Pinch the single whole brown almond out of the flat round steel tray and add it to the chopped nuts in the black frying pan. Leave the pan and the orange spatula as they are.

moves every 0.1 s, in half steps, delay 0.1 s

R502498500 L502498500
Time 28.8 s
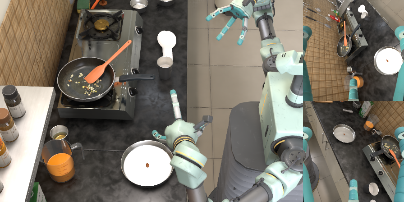C550 R561787570437544436432509573142t500418647i571541647m429541647e614818645 L512772459493542591592538490142t500582647i571459647m429459647e538812390

hold
hold
L504498497
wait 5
R502498498t500501500i499500500m501500500
R494500491502500500500t500509500i492496500m508496500e469502497
R485502482504500497500t500512500i490494500m510494500
R476502476504500497500t500511500i491494500m509494500 L502498500
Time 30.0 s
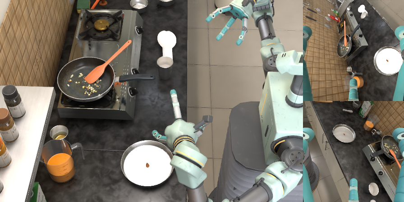C550 R560787569437544436432509573135t500424647i565538647m435538647e614818645 L513772459493542591592538490142t500582647i571459647m429459647e538812390

R460506464507502495500t500507499i491495499m509495499
R441508451509502494500t500506500i491495500m509495500
R425512435513502492500t500505500i491495500m509495500
R411516427517502489500t500506500i490494500m510494500
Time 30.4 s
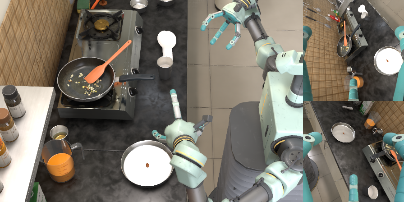C550 R552789563438549438433508574110t500435647i554531647m446531647e596815643 L512772459493542591592538490142t500582647i571459647m429459647e538812390

R405520424518504489500t500507500i490494500m510494500
R403524424518504489500t500508500i490494500m510494500
R403526428518504489500t500508500i490494497m510494497
R404530432520504487500t500508500i490494493m510494493
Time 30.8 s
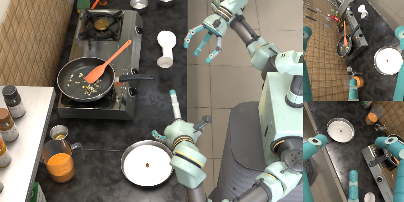C550 R534794549442561446435505575086t500444647i542524647m458524647e573807633 L512772459493542591592538490142t500582647i571459647m429459647e538812390

R403536437522504486500t500508500i490494489m510494489
R401542439522504486500t500509499i490494489m510494489
R400546443524504484500t500512493i496498494m504498494
R402552445524504484500t500512490i497498497m503498497
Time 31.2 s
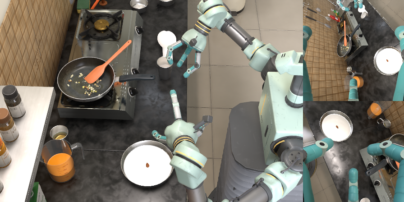C550 R515801538447573456436500577057t500455646i528516635m472516635e557801620 L512772459493542591592538490142t500582647i571459647m429459647e538812390

R405560448526504484500t500512488
R409568452526504484500t500510496i494497497m506497497
R418578454526504484500t500497503i499500499m501500499
R428586453522504484500t500498501e445516420
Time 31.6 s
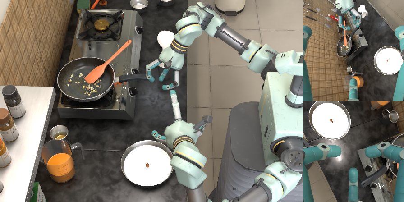C550 R498813529455584471438494578042t500470636i524514632m476514632e546797606 L512772459493542591592538490142t500582647i571459647m429459647e538812390

R441594451518504485500t500501496i502501501m498501501e447530423
R455600448514504488500t500507496i493496497m507496497e452542431
R473604446510502488500t500499499i501500500m499500500e457548434
R489606441508500489500t500500499i502501501m498501501
